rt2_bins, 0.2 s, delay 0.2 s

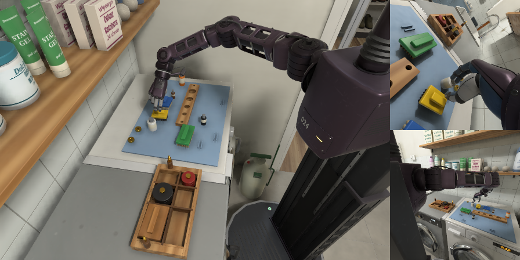R 461 -460 953, 17 -6 -98, 43 90 2, 29, tips 13 18 105, 20 60 106, 5 60 105, -9 34 56, -18 33 50. Base. Camera 520 323 1603, -18 -67 -72, -96 27 -1

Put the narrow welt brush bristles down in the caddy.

0 127 127 123 128 128 129 162 128 128 128 128 128 128 128 128 128 128 128 128 128 128 128 128 128 128
